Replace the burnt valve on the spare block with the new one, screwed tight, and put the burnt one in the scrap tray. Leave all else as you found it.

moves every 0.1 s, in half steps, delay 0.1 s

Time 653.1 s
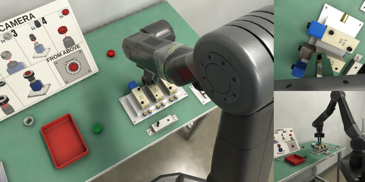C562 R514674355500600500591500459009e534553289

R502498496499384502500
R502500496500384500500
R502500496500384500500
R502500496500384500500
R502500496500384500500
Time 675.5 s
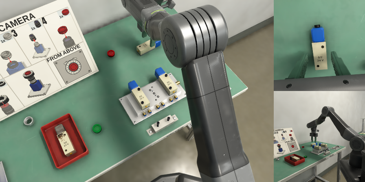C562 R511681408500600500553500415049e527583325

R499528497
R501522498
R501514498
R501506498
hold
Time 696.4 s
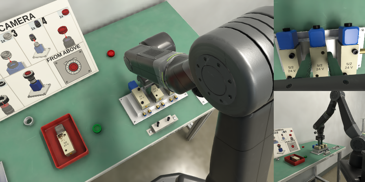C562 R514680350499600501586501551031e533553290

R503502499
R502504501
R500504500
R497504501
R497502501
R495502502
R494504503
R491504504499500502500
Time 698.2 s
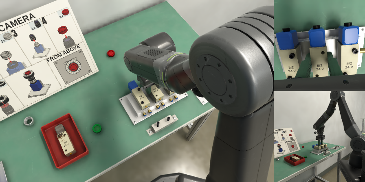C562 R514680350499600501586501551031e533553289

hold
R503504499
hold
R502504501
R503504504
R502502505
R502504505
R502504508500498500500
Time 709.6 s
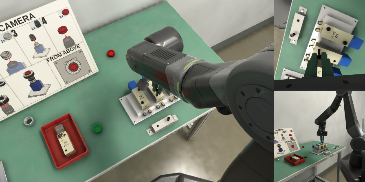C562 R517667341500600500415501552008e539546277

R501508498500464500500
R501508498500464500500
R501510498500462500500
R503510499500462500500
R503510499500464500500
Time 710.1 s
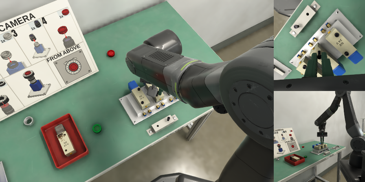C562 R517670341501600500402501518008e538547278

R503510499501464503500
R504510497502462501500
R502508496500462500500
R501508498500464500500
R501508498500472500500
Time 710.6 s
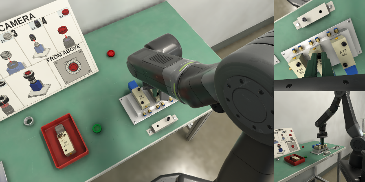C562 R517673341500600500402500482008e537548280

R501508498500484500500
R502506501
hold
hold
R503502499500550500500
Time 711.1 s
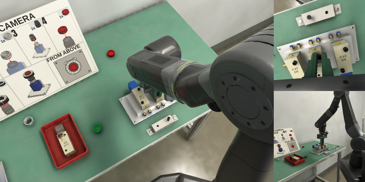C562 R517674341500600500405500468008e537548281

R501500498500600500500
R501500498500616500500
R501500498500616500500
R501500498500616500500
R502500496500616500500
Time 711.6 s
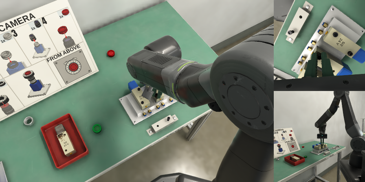C562 R517674341500600500412500547008e537548281

R502500496500616500500
R502500496498616499500
R502500496498616499500
R501498498500616500500
R499498497500616500500
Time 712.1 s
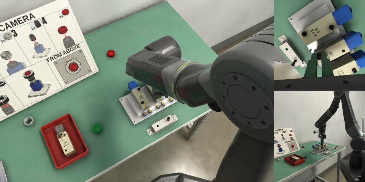C562 R517674341500600500514500599008e537548281

R499498497500616500500
R500498496499616502500
R502498496499616502500
R502498496500616500500
R499498497500616500500
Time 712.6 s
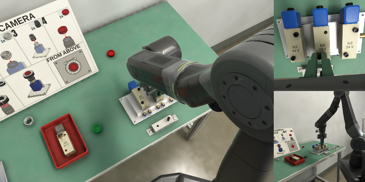C562 R517674341500600500591500541008e537548281

R502498496500616500500
R502498496499616502500
R500498496499616502500
R500498496500616500500
R499498497500616500500
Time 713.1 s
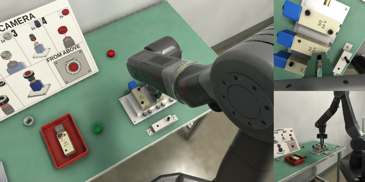C562 R517674341500600500577500437008e537548281

R499498497500616500500
R499498497500616500500
R499498497502616501500
R499498497502616501500
R499498497500608500515
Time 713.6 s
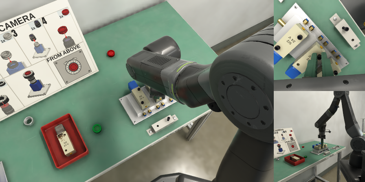C562 R517674341501600500477501403008e536548281

R499498497500566500507
R499498497500510500500
R501498498499450502500
R503498499499406502500
R503498499502388501500
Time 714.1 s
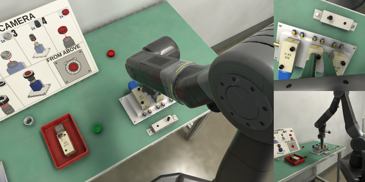C562 R517674341501600500446500416015e536548281

R500498500502384501500
R500498500500384500500
R503498499500384500500
R503498499500384500500
R501498498500384500500
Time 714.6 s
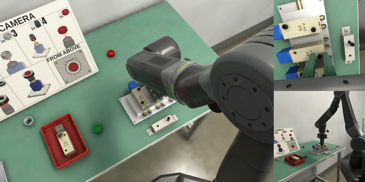C562 R517674341500600501550501413015e537548280

R501500498500384500500
R501500498500384500500
R501500498500384500500
R501500498500384500500
R503498499500384500500
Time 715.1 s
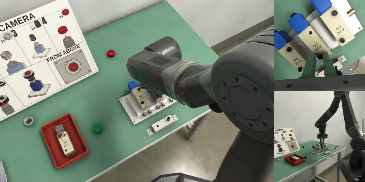C562 R517674341499600500600501507015e537548281

R503498499500384500500
R501498498500384500500
R501500498500384500500
R501500498500382500500
R501500498500384500500
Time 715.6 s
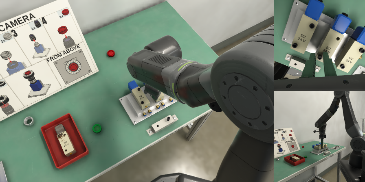C562 R517674341499600499538501592015e537548281

R501498498500384500500
R503498499502384501500
R503498499502384501500
R504498497500384500500
R501498498500384500500
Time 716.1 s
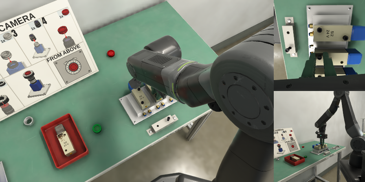C562 R517674341500600499434500575015e537548281

R501498498500384500500
R503500499500384500500
R503500499502392501484
R501500498502436501500
hold
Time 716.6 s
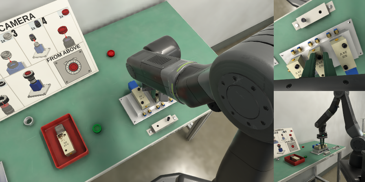C562 R517674341501600500403501476015e537548281

hold
hold
hold
hold
hold
R502498501500550500500
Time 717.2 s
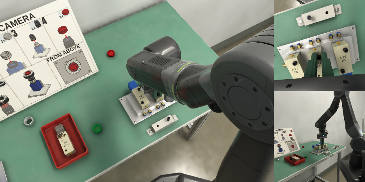C562 R517674341501600500405501468009e537548281

R501498503500600500500
R501498503500614500500
R501498503500616500500
R501498503500618500500
R501498503502616501500
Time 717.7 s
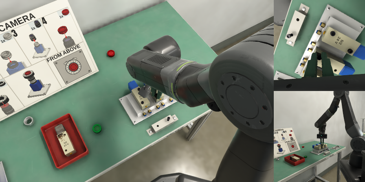C562 R517674341500600499418501557009e536548281

R502498501503616499500
R502498501501618498500
R502498501500616500500
R503498499500616500500
R503498499500616500500
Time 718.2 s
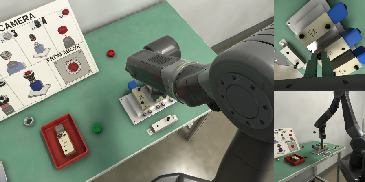C562 R517674341500600500514500599009e537548281

R503498499500616500500
R503498499500616500500
R503498499500616500500
R501498498500616500500
R502498496500616500500
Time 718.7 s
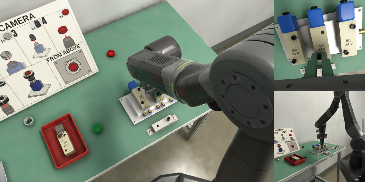C562 R517674341500600500595500531009e537548281

R501498498500616500500
R501498498500616500500
R501498498500616500500
R500498500500616500500
R500498500502616501500
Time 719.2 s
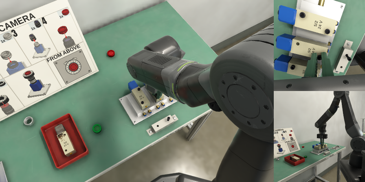C562 R517675341500600500570500428009e537548281

R500498500502616501500
R499498502502616501500
R499498502500616500500
R499498502502616501500
R499498502502608501515
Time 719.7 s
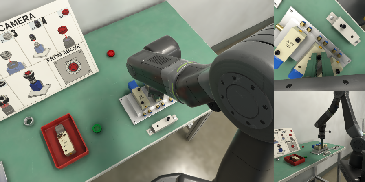C562 R517675341501600499467500406009e536548281

R499498502502564501507
R499498502502510501500
R499498502502452501500
R500496500502406501500
R501498498500386500500
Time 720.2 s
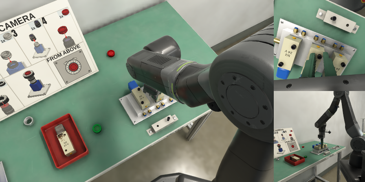C562 R517674342500600500454500411016e536548281

R501498498500382500500
R501500498500384500500
R501498498500384500500
R503498499500384500500
R503500499500384500500
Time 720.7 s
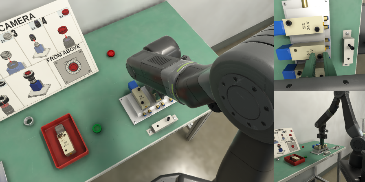C562 R517674341500600501560500420016e537548281

R501500498500384500500
R501500498500384500500
R501498498500384500500
R501498498500384500500
R501498498500384500500
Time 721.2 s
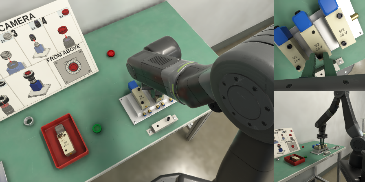C562 R517674341500600500598500518016e537548281

R501498498500384500500
R501500498500384500500
R503500499500384500500
R503500499500384500500
R503498499500384500500
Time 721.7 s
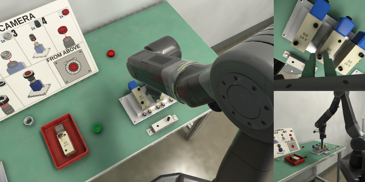C562 R517674341499600500527500596016e537548281

R501498498500384500500
R501498498500384500500
R501498498500384500500
R501498498500384500500
R501500498502384501500
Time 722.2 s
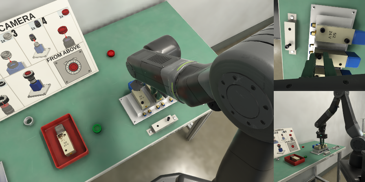C562 R517674341500600499426501567016e537548281

R501500498502384501500
R503498499500384500500
R502498501500392500484
R502500501500436500500
R503500499500490500500
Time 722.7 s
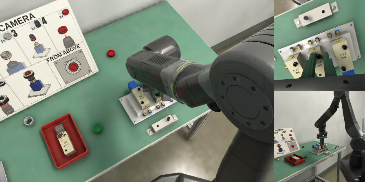C562 R517674341501600500404501471016e537548281

R503500499500550500500
R501500498500594500500
R501500498500612500500
R501500498500616500500
R501500498500616500500
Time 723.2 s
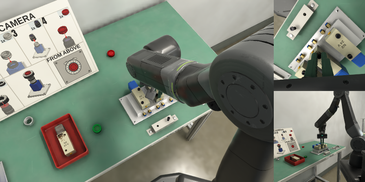C562 R517674341500600499412501547008e537548281

R501500498500616500500
R499500497500616500500
R499500497500616500500
R498500499500616500500
R498500499500616500500
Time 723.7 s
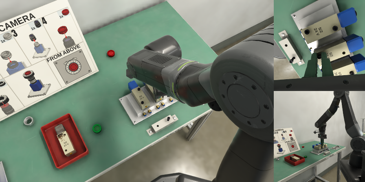C562 R517674341500600499503501600008e537548281

R498500499502616501500
R497500501502616501500
R497500501500616500500
R499500502500616500500
R499500502502616501500
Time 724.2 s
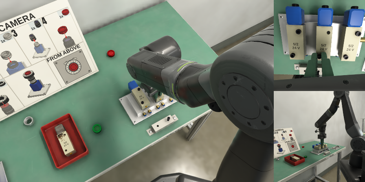C562 R517674341500600500586500551008e537548281

R499500502502616501500
R499500502502616501500
R499500502502616501500
R499500502502616501500
R502500501502616501500
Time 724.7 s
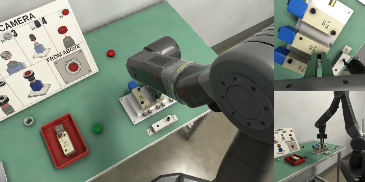C562 R517674341500600500584500445008e536548281

R502500501502616501500
R502500501502616501500
R502500501500616500500
R503500499500608500500
R503500499500566500500
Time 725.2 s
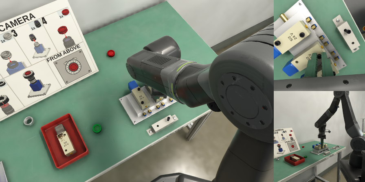C562 R517675341500600500489500401008e536548281

R503500499500524500500
hold
hold
R503498499501496498514
R504498497501486498508
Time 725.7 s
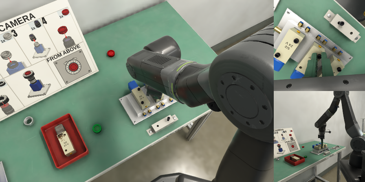C562 R517675341500600500469500405008e537548281

R504498497500446500500
R504498497500406500500
R503498499500388500500
R501500498500384500500
R501500498500384500500
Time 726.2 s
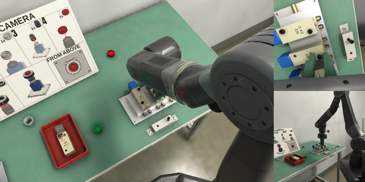C562 R517675341500600501550500413016e537548281

R501500498500384500500
R500500500499384502500
R500498500499384502500
R501498498500384500500
R501498498500384500500
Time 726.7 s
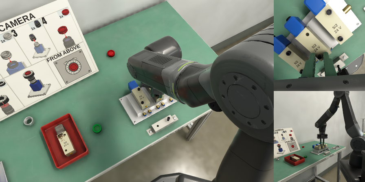C562 R517675341499600500600501496016e537548281

R503498499500384500500
R504498497500384500500
R504498497500384500500
R501498498500384500500
R500498500500384500500
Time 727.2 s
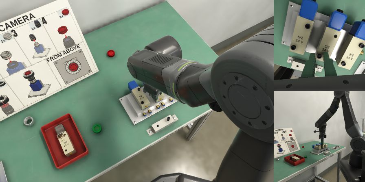C562 R517674341500600499548501588016e537548281

R501498498502384501500
R503500499502384501500
R503498499500384500500
R501498498500384500500
R501500498500384500500
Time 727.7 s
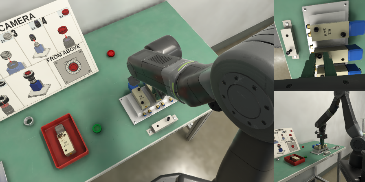C562 R517674341500600499443501582016e537548281

R501500498500384500500
R501498498500384500500
R501498498500384500500
R501498498500392500484
R503500499502436501500
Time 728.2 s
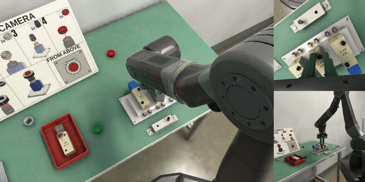C562 R517674341501600499401501486016e537548281

R503500499502490501500
R503500499500548500500
R501500498499594502500
R503500499500614500500
R503500499500616500500
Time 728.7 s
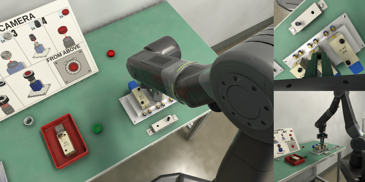C562 R517674341500600500401500516008e537548281

R503500499500616500500
R503500499500616500500
R504500497500616500500
R504500497500616500500
R504500497500616500500
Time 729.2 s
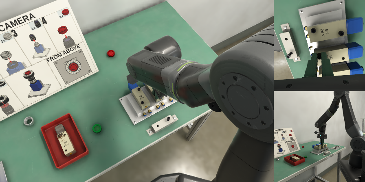C562 R517674341500600500471500596008e537548281

R504500497498616499500
R504500497498616499500
R504500497498616499500
R502500496500616500500
R502500496500616500500
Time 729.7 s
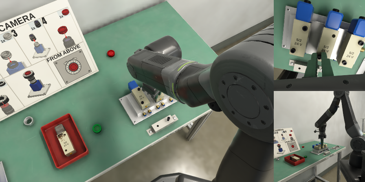C562 R517674341499600500573500569008e537548281

R502500496500616500500
R502500496498616499500
R502500496499616502500
R502502496500616500500
R502502496500616500500
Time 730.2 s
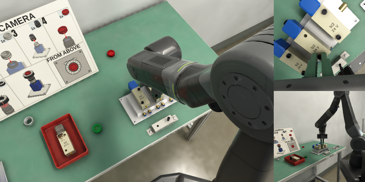C562 R517675341500600501594501465008e537548281

R502500496500616500500
R501500498499616502500
R501500498499616502500
R501500498500616500500
R501500498500616500500
